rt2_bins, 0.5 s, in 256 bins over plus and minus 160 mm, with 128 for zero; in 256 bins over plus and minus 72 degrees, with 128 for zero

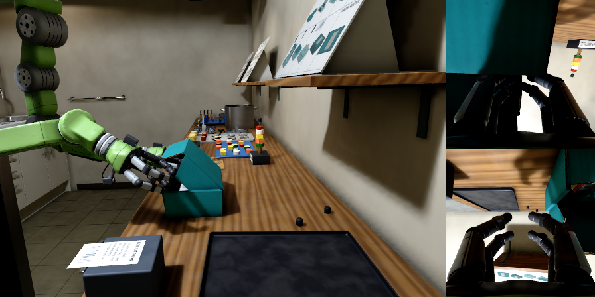R 503 -168 136, 84 -13 -53, 13 99 -4, 26, tips 18 -21 146, 18 21 147, -18 20 146, -18 -21 146. L 550 124 109, 99 5 -16, -6 100 -3, 0, tips 18 6 146, 18 -7 145, -18 -7 146, -18 6 146. Base. Camera 620 -866 361, 4 98 -21, 100 -5 -3

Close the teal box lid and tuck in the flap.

0 172 127 167 136 187 163 188 128 126 128 128 131 128 128 132 128 128 125 128 128 128 128 128 128 128 255 128 128 128 128 128 128 128 128 128 128 128 128 128 128 128
